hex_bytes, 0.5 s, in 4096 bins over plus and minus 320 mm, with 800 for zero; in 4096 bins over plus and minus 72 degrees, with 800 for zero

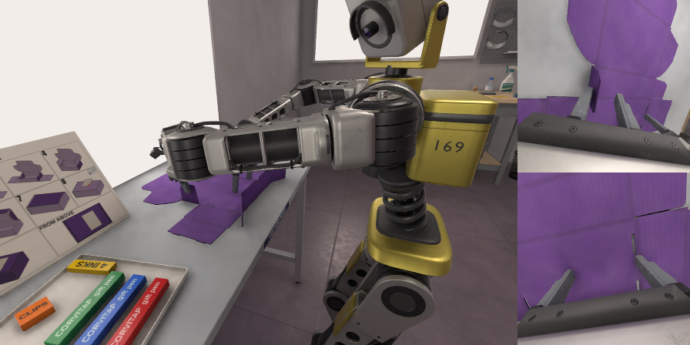R -76 422 877, -14 99 6, 39 0 92, 109. L -235 368 764, -2 90 44, 42 -40 82, 40. Base. Camera 438, -1 40 92, 100 3 0

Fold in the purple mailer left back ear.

8008008008008008000007F990991395C82B839ABF800800800
